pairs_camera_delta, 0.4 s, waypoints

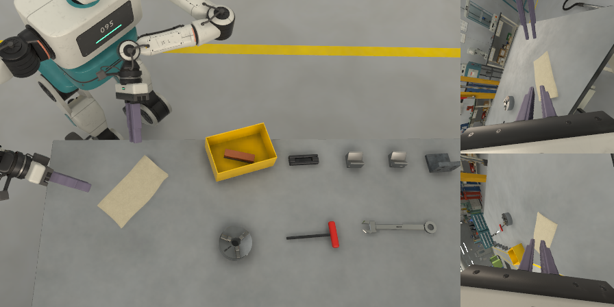R -418 93 1211, 71 34 62, -61 -15 78, 15. L -288 -46 1286, 3 97 22, -61 -15 77, 15. Camera 1306, 8 -38 -92

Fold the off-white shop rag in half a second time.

R: position x=+4 y=+1 z=+2 rotation rx=-1.1 ry=-1.5 rz=-1.1 grip=+5 | L: position x=+0 y=+0 z=+0 rotation rx=+0.0 ry=-0.2 rz=-0.5 grip=+3
